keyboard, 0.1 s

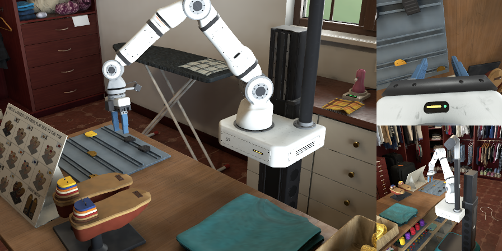R -263 642 1428, 7 98 -19, 61 -19 -77, 59. Base. Camera 806, -1 41 91, 100 2 0

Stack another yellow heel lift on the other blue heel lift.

> a9 f7 w24 k1 j1
